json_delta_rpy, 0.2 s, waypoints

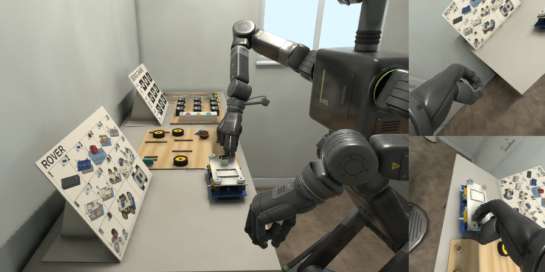R 345 -142 92, 0 -1 -100, 56 83 -1, 31, tips 15 24 125, 24 70 125, 6 70 125, -10 41 66, -21 40 59. L 428 382 152, 0 0 -100, -91 42 0, 5, tips 15 -37 124, 24 -56 125, 6 -57 125, -10 -40 66, -22 -39 60. Base. Camera 641 809 551, -18 -91 -38, -98 20 0

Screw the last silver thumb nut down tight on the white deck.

{"right": {"position": {"x": 0.2, "y": -0.4, "z": 0.5}, "rotation": {"roll": -0.1, "pitch": 0.0, "yaw": 10.0}, "grip": 0.33, "thumb": {"thumb_x": 0.1, "thumb_y": -0.2, "thumb_z": 0.0}, "index": {"index_x": 0.0, "index_y": 0.5, "index_z": 0.0}, "middle": {"middle_x": 0.0, "middle_y": 0.1, "middle_z": 0.0}, "ring": {"ring_x": 0.2, "ring_y": -0.3, "ring_z": -0.4}, "little": {"little_x": -0.1, "little_y": -1.0, "little_z": 0.9}}, "left": {"position": {"x": 0.1, "y": 0.1, "z": 0.0}, "thumb": {"thumb_x": 0.0, "thumb_y": 0.6, "thumb_z": 0.3}, "index": {"index_x": 0.0, "index_y": 0.5, "index_z": -0.4}, "middle": {"middle_x": -0.7, "middle_y": 0.6, "middle_z": 0.3}, "ring": {"ring_x": -0.1, "ring_y": 0.1, "ring_z": 0.4}, "little": {"little_x": 0.2, "little_y": -0.1, "little_z": 0.1}}}
